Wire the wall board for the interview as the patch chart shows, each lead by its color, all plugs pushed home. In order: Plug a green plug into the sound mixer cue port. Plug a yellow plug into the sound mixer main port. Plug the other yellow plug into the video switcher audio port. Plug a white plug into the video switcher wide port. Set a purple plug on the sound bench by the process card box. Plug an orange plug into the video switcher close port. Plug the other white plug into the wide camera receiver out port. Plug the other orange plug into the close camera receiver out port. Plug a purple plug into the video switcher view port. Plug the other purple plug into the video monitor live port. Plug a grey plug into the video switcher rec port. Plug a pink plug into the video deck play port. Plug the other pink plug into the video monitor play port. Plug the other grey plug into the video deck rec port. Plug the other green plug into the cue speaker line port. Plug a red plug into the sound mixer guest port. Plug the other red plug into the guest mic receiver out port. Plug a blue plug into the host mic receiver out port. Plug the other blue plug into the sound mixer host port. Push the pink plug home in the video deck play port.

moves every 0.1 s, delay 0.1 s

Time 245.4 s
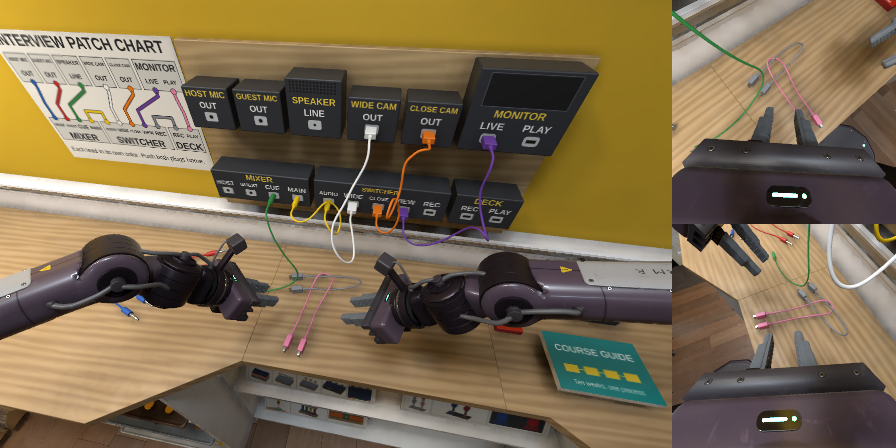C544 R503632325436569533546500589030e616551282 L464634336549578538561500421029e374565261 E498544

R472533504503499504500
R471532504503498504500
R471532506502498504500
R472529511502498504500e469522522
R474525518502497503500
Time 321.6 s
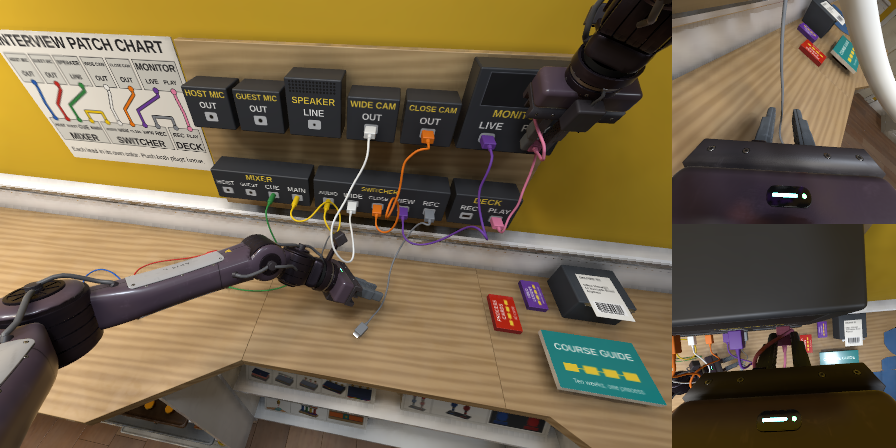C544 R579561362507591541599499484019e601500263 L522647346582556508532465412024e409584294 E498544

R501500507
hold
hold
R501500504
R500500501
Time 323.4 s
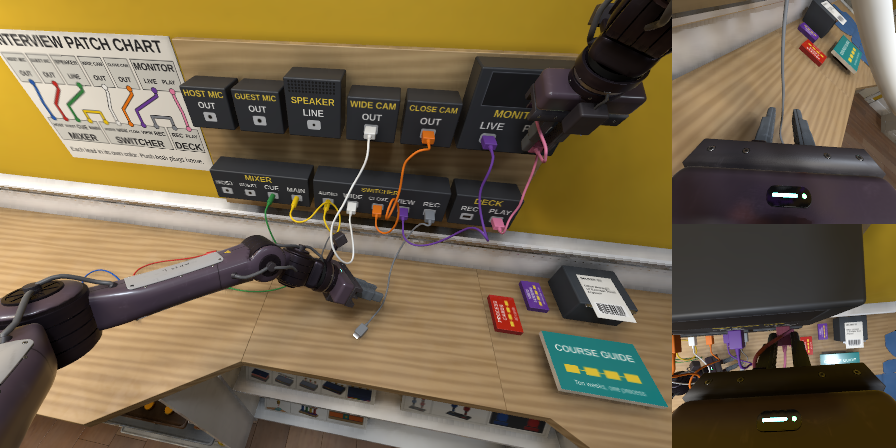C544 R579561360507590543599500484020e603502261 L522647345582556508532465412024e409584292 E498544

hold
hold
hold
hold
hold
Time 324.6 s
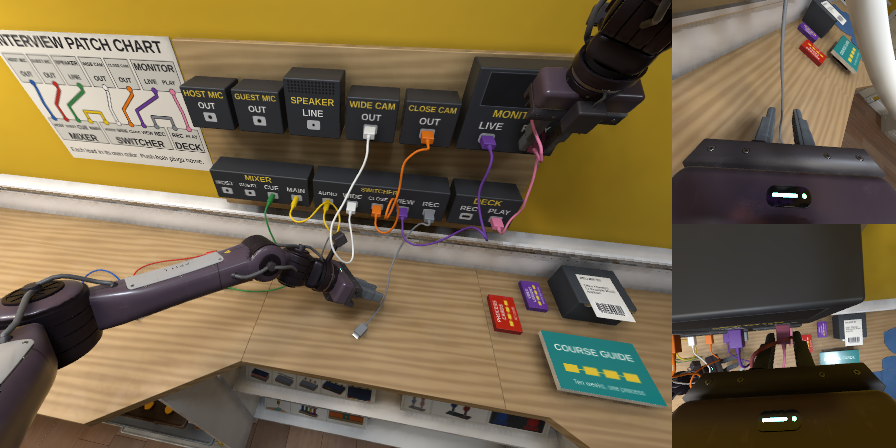C544 R579561360508591541599499483025e602501262 L522647345582556508532465412024e409584293 E498544

R498497498
R498496497
R498495495
R497494495
R497493495
R498493496
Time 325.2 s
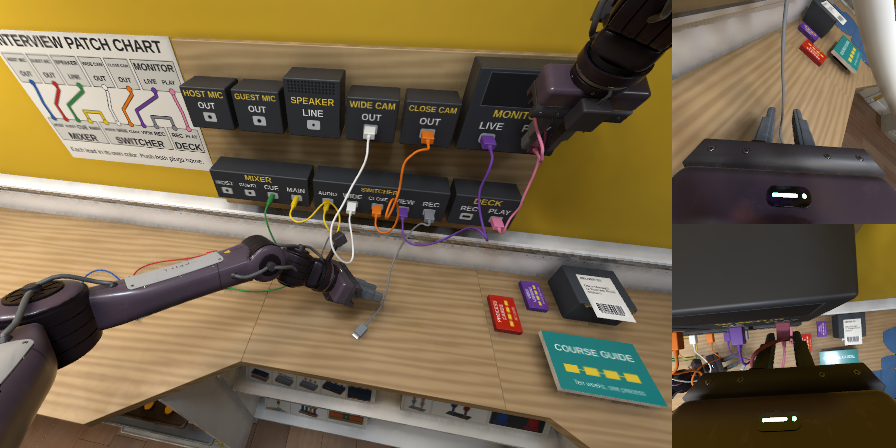C544 R579559359507591541599500483025e602501261 L522647345582556508532465412024e409584293 E498544

R498493496
R498494496
R499494496
R499493496
R498493496
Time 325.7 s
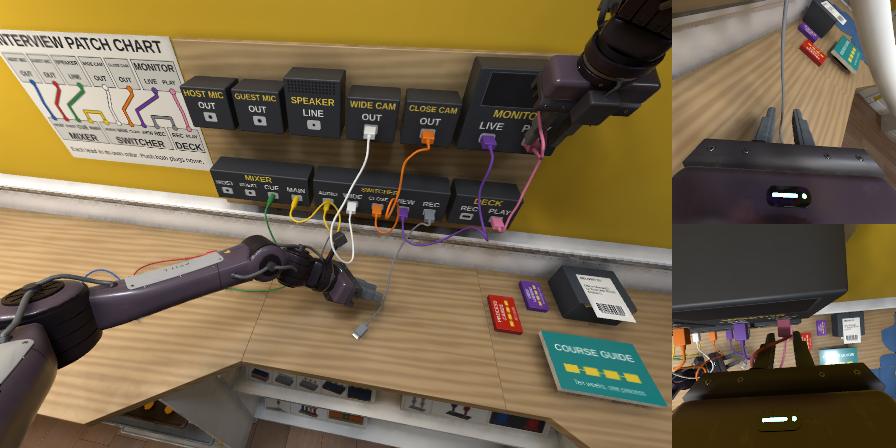C544 R578556358507591541599500483025e602500259 L522647345582556508532465412024e409584293 E498544

R498493496
R498493496
R498493496
R498493496
R497493496
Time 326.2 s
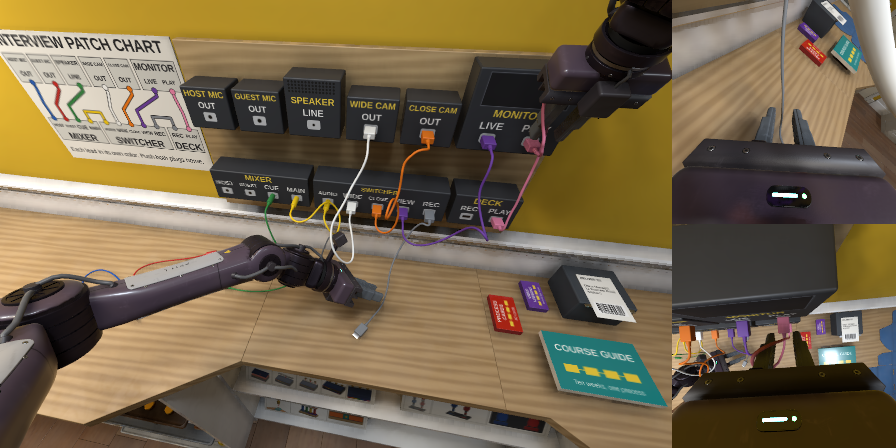C544 R578553356507591541599500483025e601499258 L522647345582556508532465412024e409584293 E498544

R498500499
hold
R499500499
hold
hold
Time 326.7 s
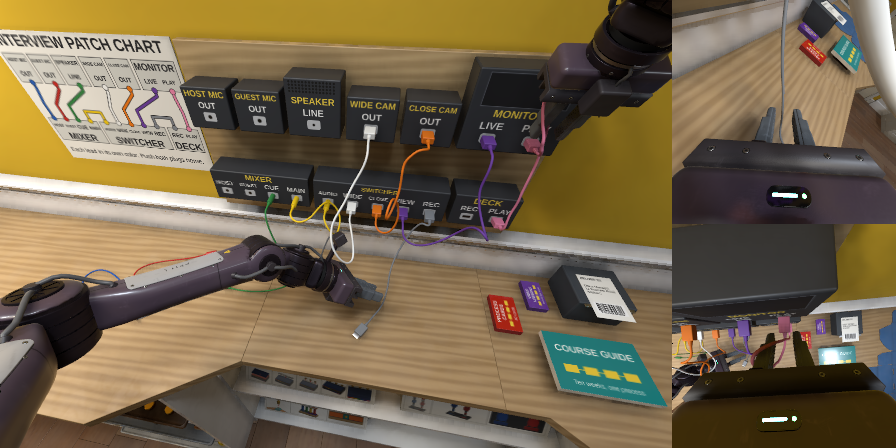C544 R578553356507591542599500483025e601499258 L522647345582556508532465412024e409584293 E498544

hold
hold
hold
hold
hold
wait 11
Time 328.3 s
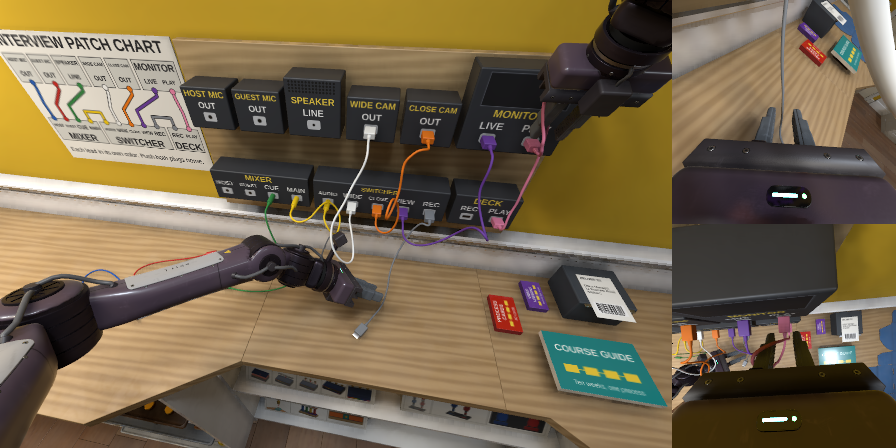C544 R578553356507591541599500483025e601499258 L522647345582556508532465412024e409584293 E498544

hold
hold
hold
hold
hold
hold
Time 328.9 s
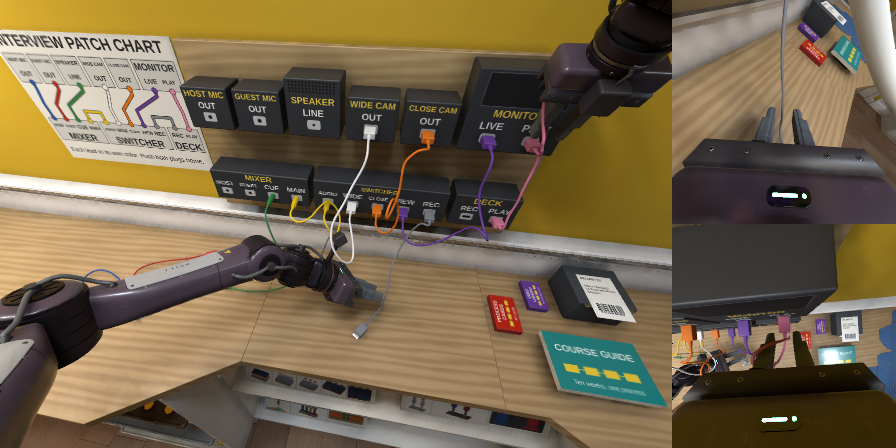C544 R578553356507591541599500483025e601499258 L522647345582556508532465412024e409584293 E498544

hold
hold
hold
hold
hold
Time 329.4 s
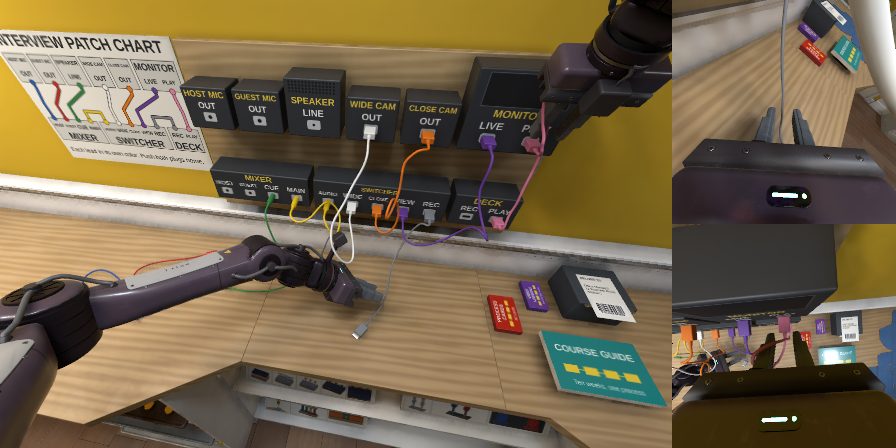C544 R578553356507591541599500483025e601499258 L522647345582556508532465412024e409584293 E498544

hold
hold
hold
hold
hold
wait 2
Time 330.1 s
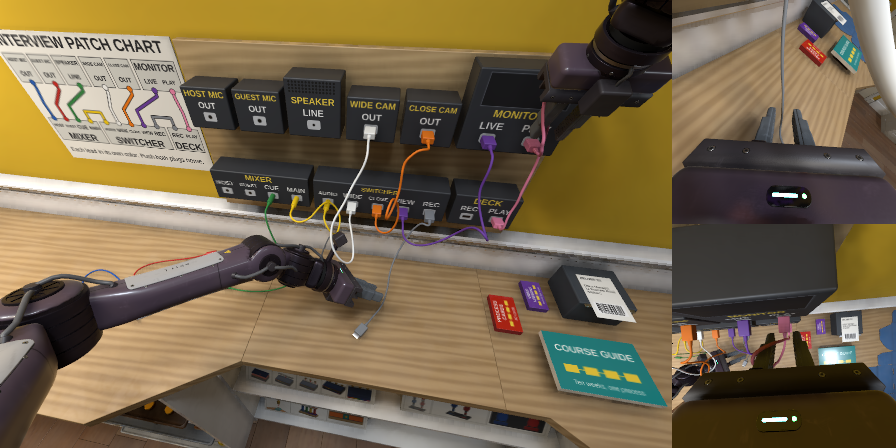C544 R578553356507591541599500483025e601499258 L522647345582556508532465412024e409584293 E498544

hold
hold
hold
hold
hold
hold
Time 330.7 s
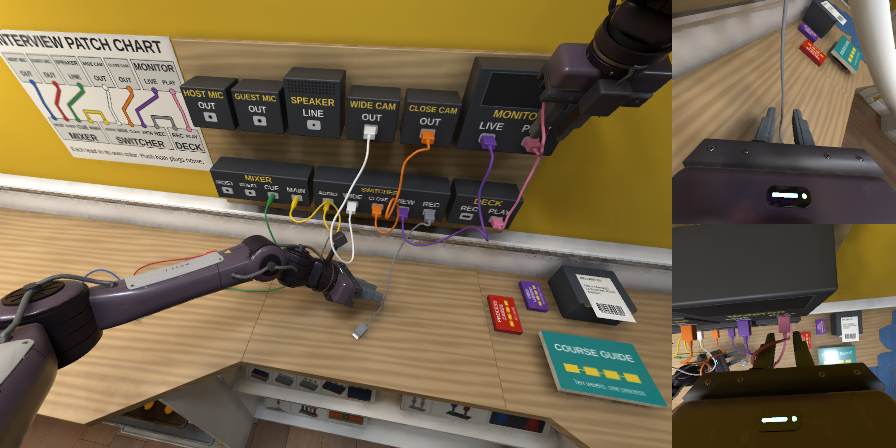C544 R578553356507591541599500483025e601499258 L522647345582556508532465412024e409584293 E498544

hold
hold
hold
hold
hold
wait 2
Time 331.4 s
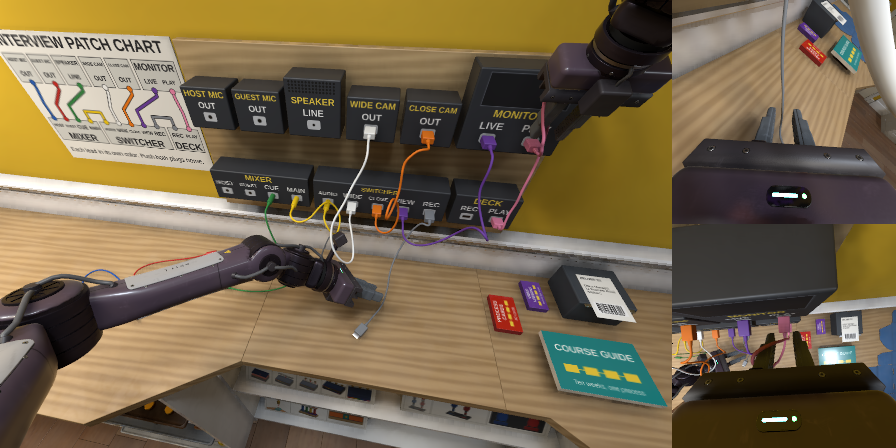C544 R578553356507591541599500483025e601499258 L522647345582556508532465412024e409584293 E498544

hold
hold
hold
hold
hold
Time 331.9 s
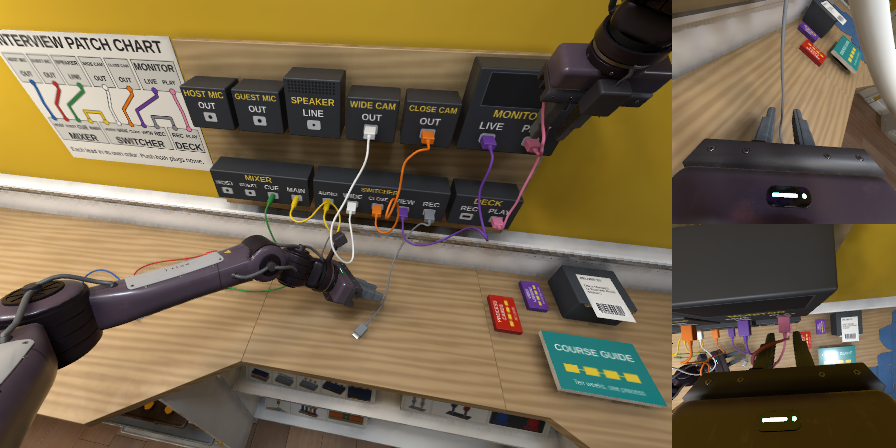C544 R578553356507591541599500483025e601499258 L522647345582556508532465412024e409584293 E498544

hold
hold
hold
hold
hold
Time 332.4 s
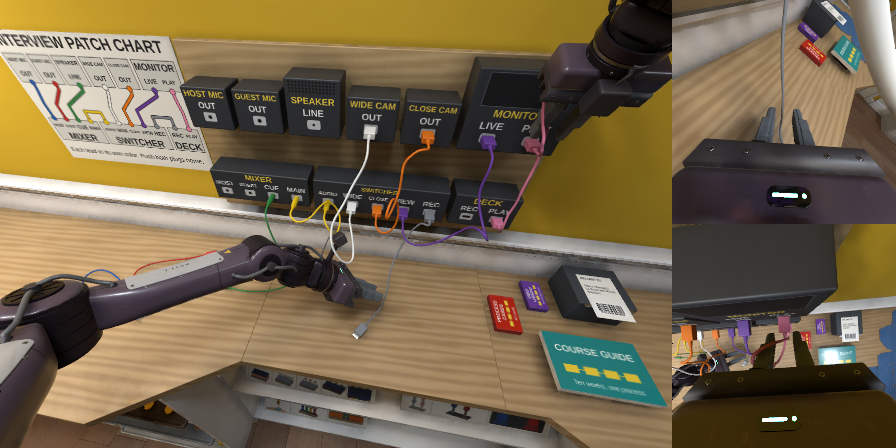C544 R578553356507591541599500483025e601499258 L522647345582556508532465412024e409584293 E498544

hold
hold
hold
hold
hold
hold
